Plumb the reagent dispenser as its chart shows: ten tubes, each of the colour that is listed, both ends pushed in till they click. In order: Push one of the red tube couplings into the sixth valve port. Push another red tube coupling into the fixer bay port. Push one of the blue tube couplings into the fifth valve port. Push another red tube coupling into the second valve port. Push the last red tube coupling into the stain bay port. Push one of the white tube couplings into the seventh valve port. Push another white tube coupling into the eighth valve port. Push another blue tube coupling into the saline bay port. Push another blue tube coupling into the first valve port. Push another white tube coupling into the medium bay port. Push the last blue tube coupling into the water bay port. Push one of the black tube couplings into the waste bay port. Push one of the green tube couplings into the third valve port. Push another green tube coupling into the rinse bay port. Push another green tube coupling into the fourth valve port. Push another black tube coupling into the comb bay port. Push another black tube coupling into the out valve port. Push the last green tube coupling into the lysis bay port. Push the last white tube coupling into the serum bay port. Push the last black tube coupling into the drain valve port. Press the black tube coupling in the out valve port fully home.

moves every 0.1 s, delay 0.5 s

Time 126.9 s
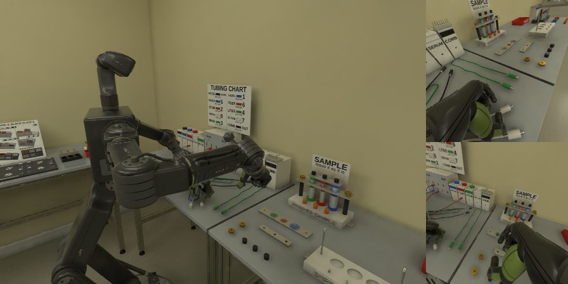C516 R526589436473590535579500562017t517525606i517569608m507544574r490541566l479539560e457549364 L484639495494589455401488489010t518471606i518435607m507457574r490460566l479461559e429587584

hold
hold
hold
Li499499501
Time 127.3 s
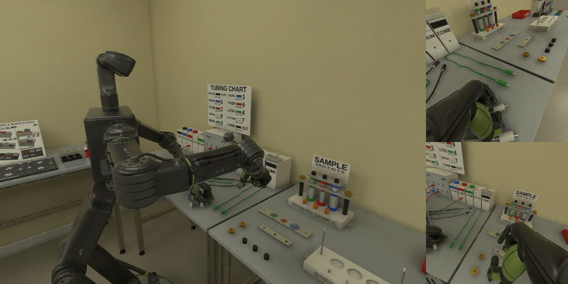C516 R526589436473590535579500562017t517525606i517569608m507544574r490541566l479539560e457549364 L484644492492589455402486489010t518471606i518436607m507457574r490460566l478461560e430590581

L499499501
L499499502
hold
hold
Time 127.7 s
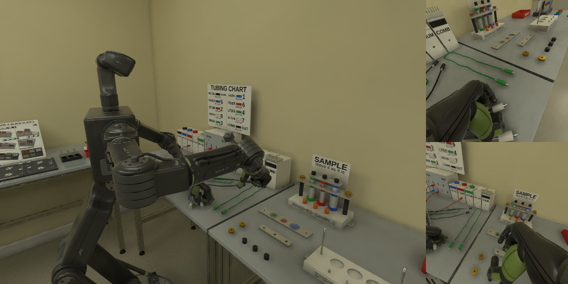C516 R526589436473590535579500562017t517525606i517569608m507544574r490541566l479539560e457549364 L484644492493589455402486489010t518471606i518435607m507457574r490460566l478461560e430590580

hold
hold
hold
hold
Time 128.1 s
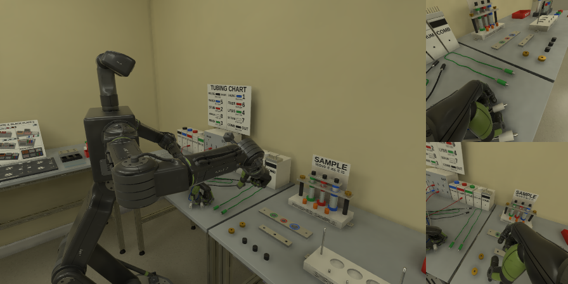C516 R526589436473590535579500562017t517525606i517569608m507544574r490541566l479539560e457549364 L484644492493589456402486489010t518471606i517435608m507457574r490460566l478461560e430590581

hold
hold
hold
Lt500497500i500503500
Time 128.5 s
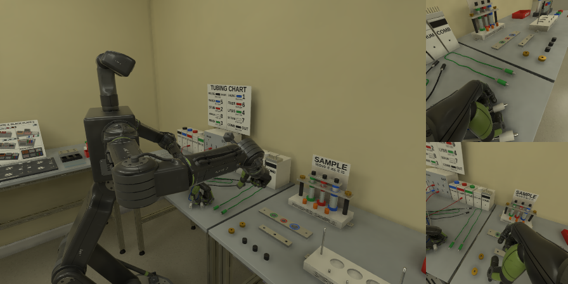C516 R526589436473590535579500562017t517525606i517569608m507544574r490541566l479539560e457549364 L484644492493589456402486489010t518471606i517435608m507457574r490460566l478461560e430590581

Lt500495500i501505500
hold
Li501505500
Li500505500
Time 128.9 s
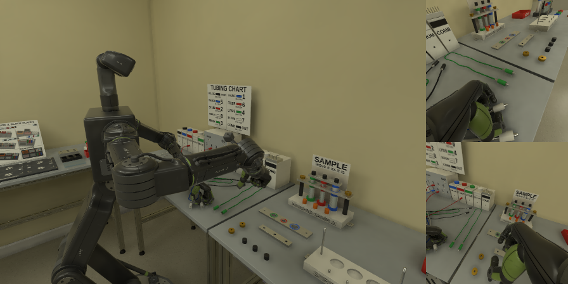C516 R526589436473590535579500562017t517525606i517569608m507544574r490541566l479539560e457549364 L484644492493589456402486489010t518471606i517435608m507457574r490460566l478461560e430590581

Lt500502500i500501500
Lt500499498i500502498r500500499l501500499
Lt501494496i501506496m500500497r500500497l501500497
Lt501490495i502509495
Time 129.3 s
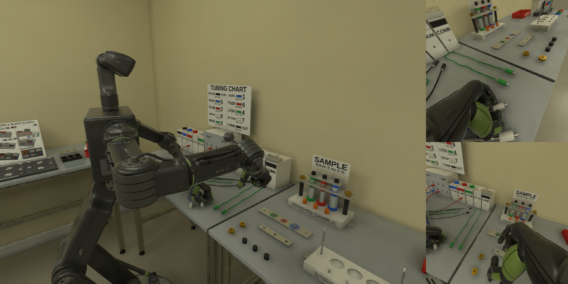C516 R526589436473590535579500562017t517525606i517569608m507544574r490541566l479539560e457549364 L484644492493589456402486489003t518466607i519441608m507457574r490460566l478461560e430590581

Lm500500497r500500497l501500497
Lt501490496i502510495m500500497r500500497l501500497
Li501509496m500500497r500500497
L498498501t500494498i500506497m500500497r500500497l500500498
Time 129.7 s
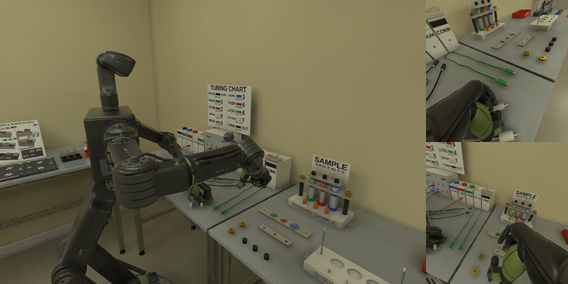C516 R526589436473590535579500562017t517525606i517569608m507544574r490541566l479539560e457549364 L484644492493589456402486489002t518466605i518442607m507457573r490460565l479461559e430590581

Lt500496498i501505498m500500497r500500497l500500498
Lm500500497l500500498
Lm500500497r500499498l500499498
Lm500499498
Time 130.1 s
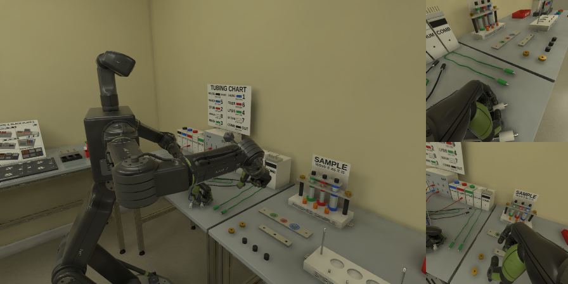C516 R526589436473590535579500562017t517525606i517569608m507544574r490541566l479539560e457549364 L484644492493589456402486489001t518466606i519442608m507457569r490460561l479461555e430590581

hold
Lm500499499r499499499l500499499
L499499500m500499499
Lt501495498i501506497r500499499l500499499
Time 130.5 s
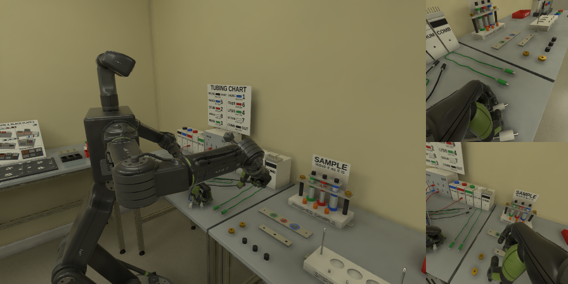C516 R526589436473590535579500562017t517525606i517569608m507544574r490541566l479539560e457549364 L484644492493589455402486489002t518466606i519442608m507457565r490460558l479461553e430590581

Lr500499499l500499499
Lt501493497i501507496
Lr500498499
hold
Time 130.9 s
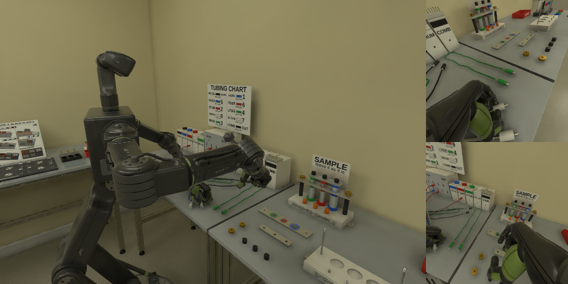C516 R526589436473590535579500562017t517525606i517569608m507544574r490541566l479539560e457549364 L484644492493589455402486489002t518466606i519442608m507455563r490459557l478459552e430590581

hold
hold
hold
hold
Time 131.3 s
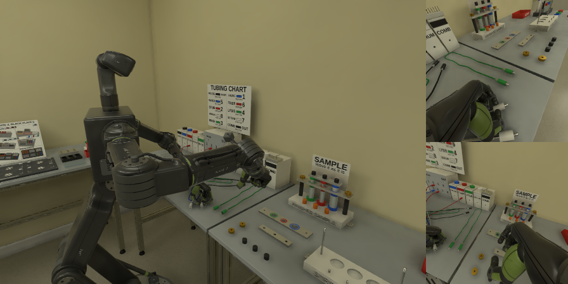C516 R526589436473590535579500562017t517525606i517569608m507544574r490541566l479539560e457549364 L484644492493589456402486489002t518466606i519443608m507455563r490458556l478458551e430590581

hold
L499489501t500492497i501508496
L499478504t501490496i502510495
L499466513t501490495e503478514
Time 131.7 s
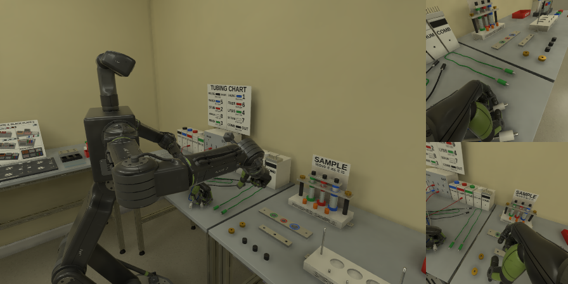C516 R526589436473590535579500562017t517525606i517569608m507544574r490541566l479539560e457549364 L484644492493589455402486489002t518466606i519443608m507455563r490457556l478458551e430590581

L499459525i501511494e499470523
L500463538t501489494i500512493e488470531
L500473547t502487493i502513492e479473533
L500481552t502486492i503514491e472475533
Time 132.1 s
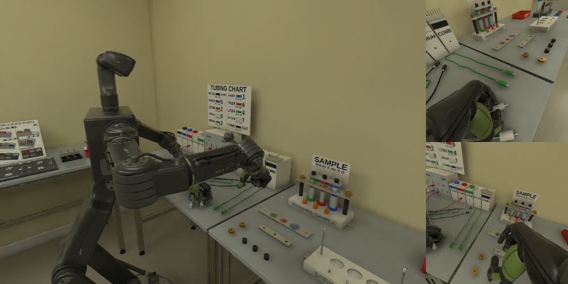C516 R526589436473590535579500562017t517525606i517569608m507544574r490541566l479539560e457549364 L484640493493589455402486489002t518466606i519443608m507455563r490457556l478458551e430588582

L500487553t501490495i502510494e468479530
L499491554500498500500t501492496i502508495e466482526
L499494554500494500500e466485522
L498498550500488500500
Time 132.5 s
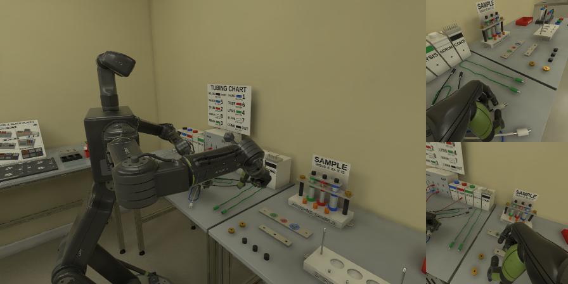C516 R526589436473590535579500562017t517525606i517569608m507544574r490541566l479539560e457549364 L484625508493589456402487489002t518466606i518443608m507455563r490457556l478458551e425576594

L498500547500482500500
L498501543500478500500
L498501540500476499500
L498502537501476499500i501509495
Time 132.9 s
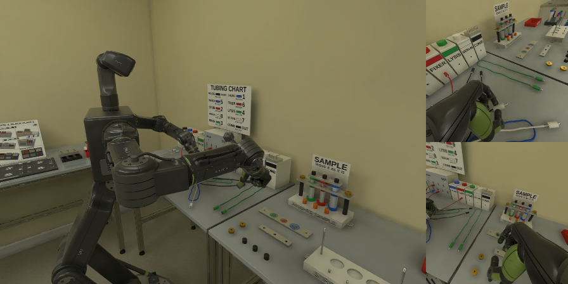C516 R526589436473590535579500562017t517525606i517569608m507544574r490541566l479539560e457549364 L484621531495589455402486485002t518466606i519443608m507455563r490457556l478458551e410568606

L499503536501476499500t501491495i501510494
L500503534500475499500t501490495e493501501
L500503533501475500500
L500503530501476500500t501492496i502508495
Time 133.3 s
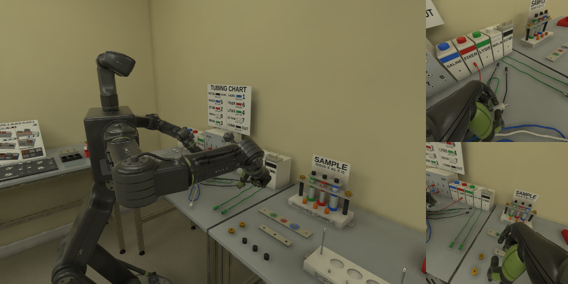C516 R526589436473590535579500562017t517525606i517569608m507544574r490541566l479539560e457549363 L484621550509589455411487456002t518466606i519443608m507455563r490457556l478458551e399568610

L499503529501475500500i502509495
L500503528501475500500i502508495
L500504526501475500500i501509495
L500505526501475499500t501490495i502510494
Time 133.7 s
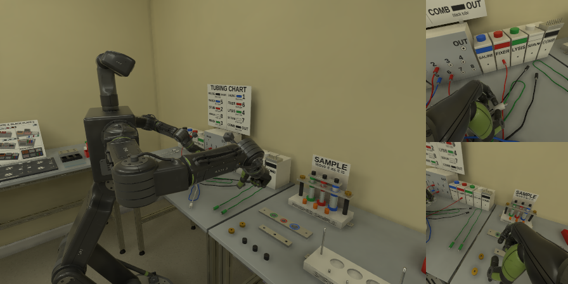C516 R526589436473590535579500562017t517525606i517569608m507544574r490541566l479539560e457549364 L485623566525589463433488426002t518466606i518443608m507455563r490457556l478458551e395569611

L501505526501475499500t500492496i501508495e511505496
L501506527501475500500e514504495
L502505526501475500500i501509494
L503505524501475500500i502509495
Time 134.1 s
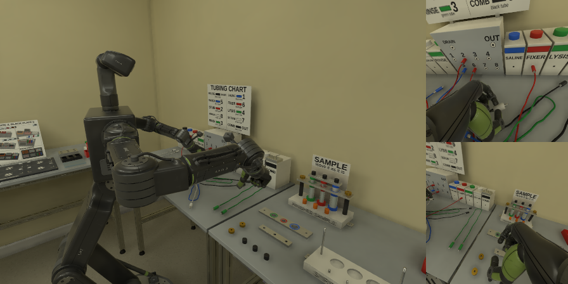C516 R526589436473590535579500562017t517525606i517569608m507544574r490541566l479539560e457549364 L486625578537590475465489407002t518466606i519443608m507455563r490457556l478458551e396572610

L504505523501475500500
L506506522500475500500i502508495
L507507522500475500500e523506488
L508507521501476500500e525505486
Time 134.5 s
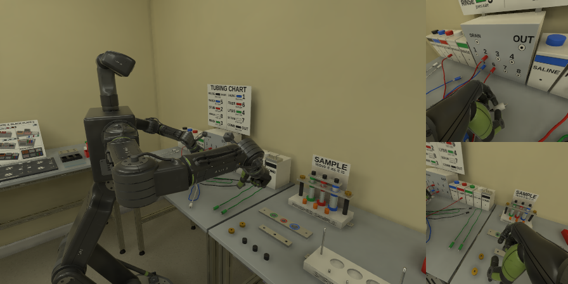C516 R526589436473590535579500562017t517525606i517569608m507544574r490541566l479539560e457549364 L487627590544589492502490401002t518466606i518443608m507455563r490457556l478458551e401574608

L509507519501478501500e525505484
L508507513501483501500i501509494
L506505508501489500500
L503502504t501490495i501510495
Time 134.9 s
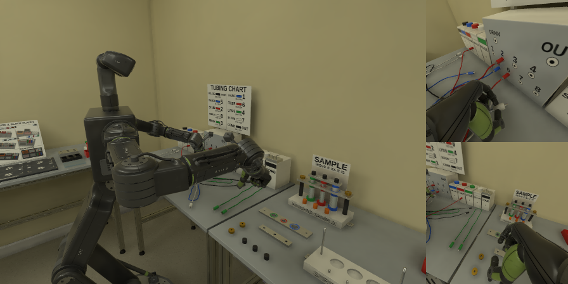C516 R526589436473590535579500562017t517525606i517569608m507544574r490541566l479539560e457549363 L490631601544590509539490408002t518466606i520443608m507455563r490457556l478458551e410578603

L500500502500499499500
hold
hold
hold
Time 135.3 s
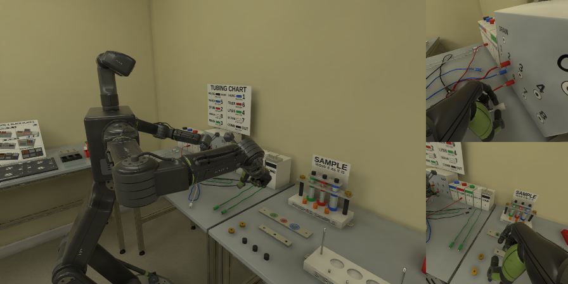C516 R526589436473590535579500562017t517525606i517569608m507544574r490541566l479539560e457548363 L494634607539590521561492421002t518466607i520443608m507455563r490457556l478458551e419580597

L504500505
L508501510500499500500
L510500511
L510500511500499500500
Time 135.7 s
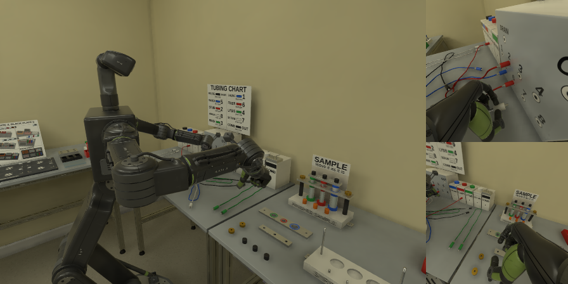C516 R526589436473590535579500562017t517525606i517569608m507544574r490541566l479539560e457548363 L494634607539590521562492422002t518466607i520443609m507455563r490457556l478458551e419580597

L509500509
L507499507
L505498505
L504499505
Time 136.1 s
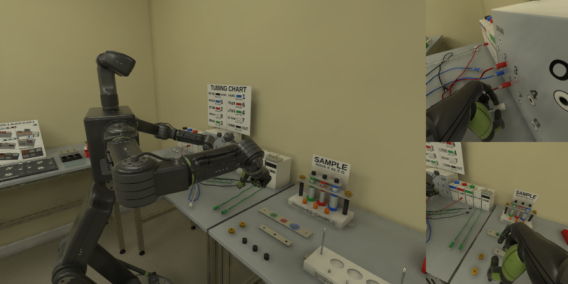C516 R526589436473590535579500562017t517525606i517569608m507544574r490541566l479539560e457548363 L497635611539590522563492422002t518466607i520443609m507455563r490457556l478458551e421580595

L504499504
L503499503
L503498502t501489494i500511493
L504497502t502487493i501513492
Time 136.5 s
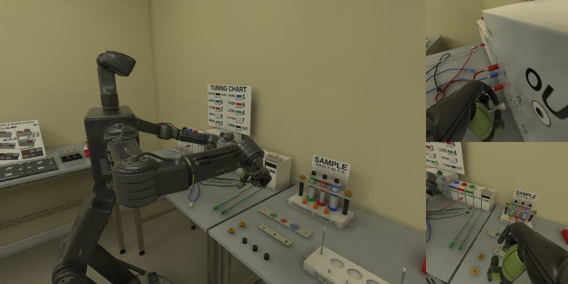C516 R526589436473590535579500562017t517525606i517569608m507544574r490541566l479539560e457548363 L501635614538590522563492423002t518466607i520443609m507455563r490457556l478458551e425579593

Lt502486492i503514491
Lt502484491i503515490
Lt503483490i504517489
hold
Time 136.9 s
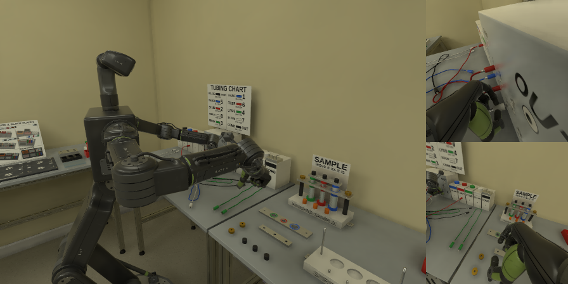C516 R526589436473590535579500562017t517525606i517569608m507544574r490541566l479539560e457548363 L503635615538590522563492423002t517466606i518443609m507455563r490457556l478458551e426579592

hold
hold
hold
L501498502
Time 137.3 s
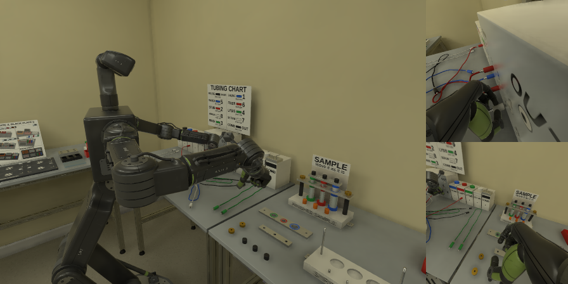C516 R526589436473590535579500562017t517525606i517569608m507544574r490541566l479539560e457548364 L503635615538590522563492423002t516466606i519443609m507455563r490457556l478458551e426579592

L502497502
L504497504t503482490
L506497505
L506497505
L504499504i504518488
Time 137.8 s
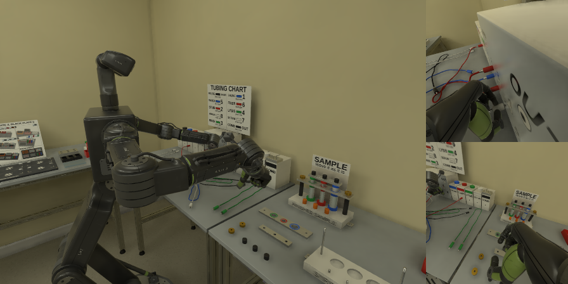C516 R526589436473590535579500562017t517525606i517569608m507544574r490541566l479539560e457548364 L503635615538590522563492423002t516466606i518443609m507455563r490457556l478458551e427579592

L502499503500500499500
hold
hold
L500498502
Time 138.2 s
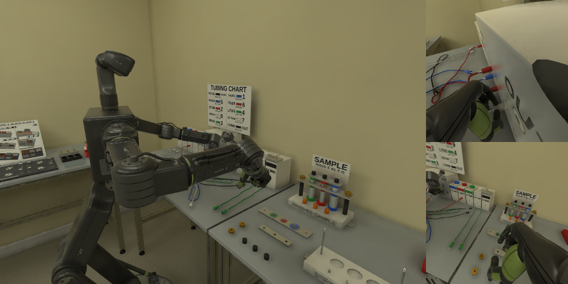C516 R526589436473590535579500562017t517525606i517569608m507544574r490541566l479539560e457548364 L504634616538590522563492423002t516465606i518443609m507455563r490457556l478458551e428578591

L499498501
L497498500
L496498499
Lt504484491i504516489
Lt503488494i503512492m500500499
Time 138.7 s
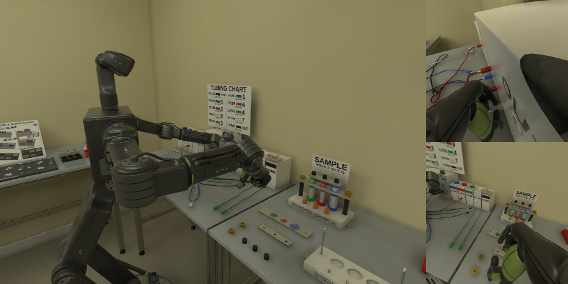C516 R526589436473590535579500562017t517525606i517569608m507544574r490541566l479539560e457548364 L504634616538590522563492423001t515465606i518443609m507455563r490457556l478458551e428578591

Li503513492
Lt502486493i503514491
Lt502484491i503516490
Lt503483490i504517488m500500501
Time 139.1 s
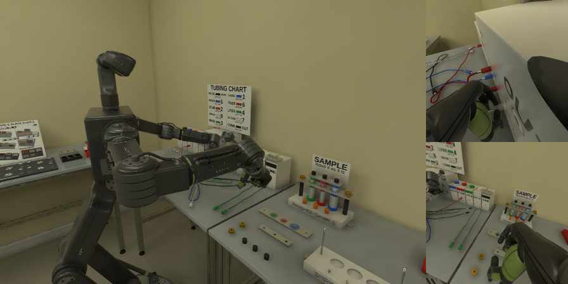C516 R526589436473590535579500562017t517525606i517569608m507544574r490541566l479539560e457548363 L504634616538590522563492423002t516465606i518443609m507455563r490457556l478458551e427579592

Lt503482489i504518487
hold
hold
R498501509500501500500 L499499501i504517488
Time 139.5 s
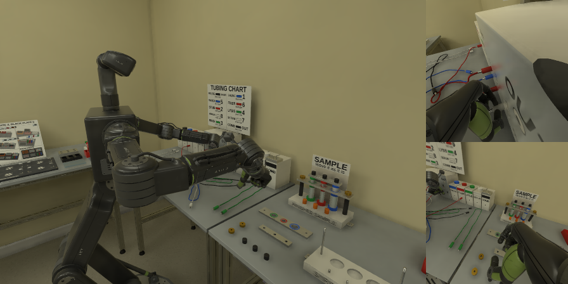C516 R526589436473590535579500562017t517525606i517569608m507544574r490541566l479539560e457548363 L504634616538590522563492423002t517465607i518443609m507455562r490457556l478458550e427579592

R497503518500504500500 L501499502t502489494i502510492m500501503r500501502l500501501
R497507528499511500500 Lt501501498i500497497m500502507r500502506l501502505
R497510535499518500500 Lt500508500i499489499m500501507r500504507l501503506
R496511539500522500500 Lt500510500i498488499m499500506r500502507l501501507
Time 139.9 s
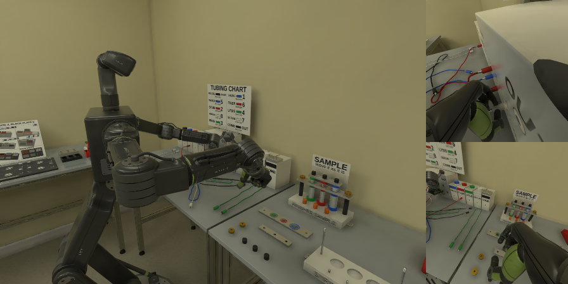C516 R526589436473590535579500562017t517525606i517569608m507544574r490541566l479539560e457548363 L504634616538590522563492423002t517465607i518443609m507455563r490457556l478458550e427579592

R495510538500523500500 L498498500t500509502m499500505l500500506
R494509538500522499500 L495490498t500504500i500497500r500499503l500500505e498494505
R495509537500523499500 L490481497t500501500m500500502l500500503
R497508538500523499500 L483469494
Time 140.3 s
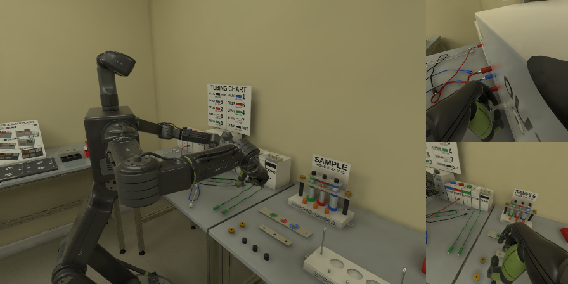C516 R526592445477590537585501552017t517525606i517569608m507544574r490541566l479539560e459549365 L504634616538590522563492423002t517466605i518441607m507457568r490459560l479460554e427579591

R498508539500523500500 L477460492500502500500l500500499
R497508539501523500500 L476460495500508500500
R496508539501524499500e542509549 L477467498500516501500e470484524
R496508538500524499500 L477473498500520501500l500500499e466484523
